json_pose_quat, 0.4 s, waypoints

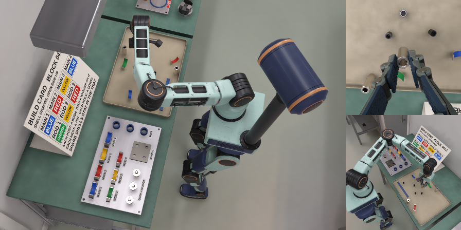R 471 -175 108, 0 0 -100, -33 94 0, 21. Base. Camera 256 789 1641, 0 -43 -90, -97 -21 10
{"arm": {"position": [0.471, -0.175, 0.108], "rotation": [0.001, 0.169, -0.986, 0.001], "gripper": 0.021}, "base": [0.000, 0.000, 0.000]}

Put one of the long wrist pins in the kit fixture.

{"arm": {"position": [0.485, -0.035, 0.122], "rotation": [0.003, 0.169, -0.986, -0.001], "gripper": 0.000}}
